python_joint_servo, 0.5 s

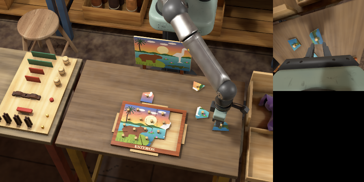R joints -7 64 41 68 -42 62 -31, 619 304 57, 0 0 -100, 99 -15 0, 28. Torso joints 587. Base. Camera 1502 222 1480, -55 -17 -81, -22 97 -5
arm.servo_j([-0.119, 1.120, 0.710, 1.195, -0.731, 1.079, -0.545])
arm.gripper.move(0.028)
torso.move(0.587)
base.move(0.000, 0.000, 0.000)

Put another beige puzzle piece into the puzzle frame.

arm.servo_j([-0.138, 1.147, 0.705, 1.193, -0.748, 1.059, -0.575])
